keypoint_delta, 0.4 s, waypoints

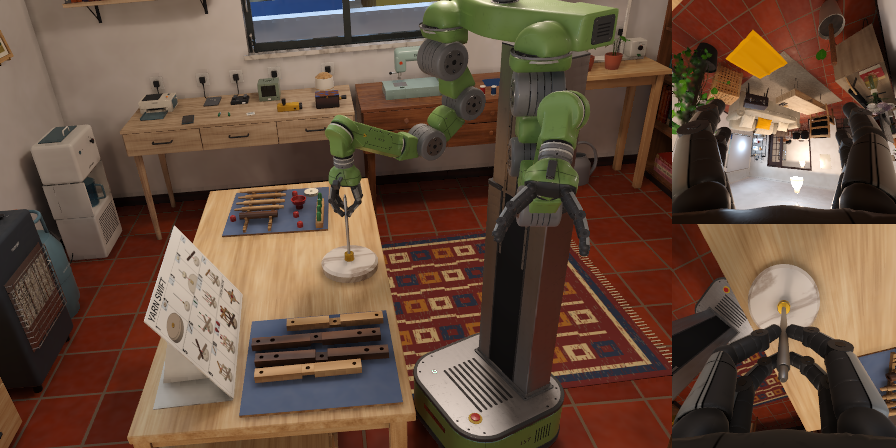R -28 832 1540, 0 100 -1, -96 0 29, 4, tips 19 -10 145, 18 10 146, -18 9 147, -18 -6 147. L 326 563 881, -30 70 -65, 91 0 -41, 126, tips 18 74 147, 18 -74 147, -18 -74 147, -18 74 147. Base. Camera 1032, -4 50 87, 100 7 0

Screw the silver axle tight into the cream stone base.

R501501503528499493472500509t499481501i500516500m500516500r500481500 L501499502499500499499500499 B500500500
